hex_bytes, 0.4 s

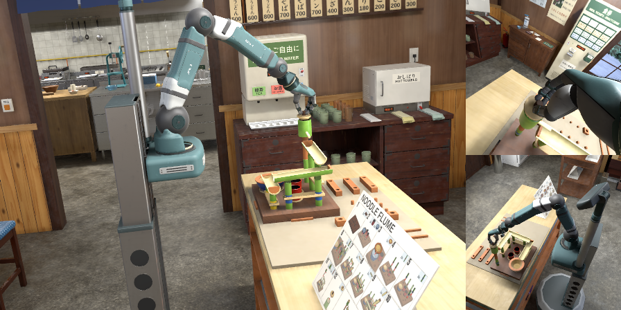R 256 391 1971, -3 95 30, 99 -1 13, 9, tips 16 32 124, 24 56 125, 7 56 125. Base. Camera 736, -2 27 96, 100 8 0

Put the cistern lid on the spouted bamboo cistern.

7D080389B80F7CC7BEFFF800800800800800800800800800800800800
